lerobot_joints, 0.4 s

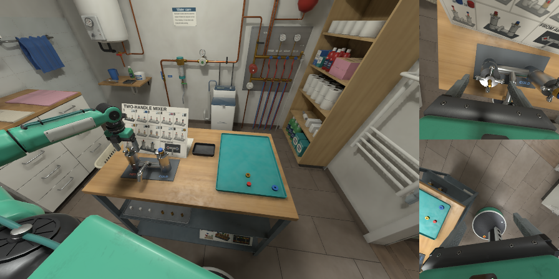R joints 103 83 -83 123 -78 105 -103, 420 -421 1142, 0 0 -100, -57 -82 0, 110. L joints 58 88 -64 100 88 -84 27, 467 597 971, 0 0 -100, 27 -96 0, 90. Torso joints 669. Base. Camera 133 30 1469, 71 26 -65, 35 -94 0
{"right_j1.pos": 103.1, "right_j2.pos": 82.5, "right_j3.pos": -83.1, "right_j4.pos": 122.6, "right_j5.pos": -77.6, "right_j6.pos": 105.4, "right_j7.pos": -103.4, "right_grip.pos": 100, "left_j1.pos": 57.8, "left_j2.pos": 88.3, "left_j3.pos": -64.0, "left_j4.pos": 99.8, "left_j5.pos": 88.0, "left_j6.pos": -83.9, "left_j7.pos": 27.0, "left_grip.pos": 82, "t1.pos": 668.6, "forward.pos": 0.0, "left.pos": 0.0, "turn_left.pos": 0.0}

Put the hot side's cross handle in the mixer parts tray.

{"right_j1.pos": 103.1, "right_j2.pos": 82.6, "right_j3.pos": -83.1, "right_j4.pos": 122.6, "right_j5.pos": -77.6, "right_j6.pos": 105.4, "right_j7.pos": -103.4, "right_grip.pos": 100, "left_j1.pos": 56.7, "left_j2.pos": 88.0, "left_j3.pos": -64.7, "left_j4.pos": 99.5, "left_j5.pos": 87.5, "left_j6.pos": -82.2, "left_j7.pos": 27.0, "left_grip.pos": 82, "t1.pos": 668.6, "forward.pos": -0.1, "left.pos": 0.0, "turn_left.pos": 0.0}
